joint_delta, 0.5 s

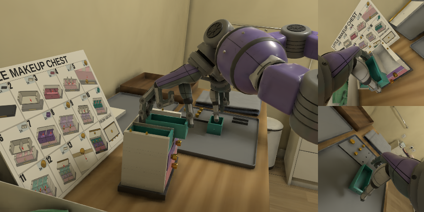R joints 129 30 -111 77 79 -106 129, 567 -257 66, -18 1 -98, 2 -100 -1, 96, tips 15 -12 123, 24 106 124, 6 106 126, -10 41 66. L joints 118 27 -75 83 48 -91 51, 658 129 160, -3 21 -98, -100 -7 1, 93, tips 15 9 124, 24 -99 126, 6 -100 126, -10 -43 56. Torso joints 330. Base. Camera 499 814 426, 24 -92 -32, -95 -28 9

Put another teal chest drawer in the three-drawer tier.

Rt500500500i500500501m500499500r500500500 L489503497502492509503485t500481503i500513502m500508500r500501501 B500500500
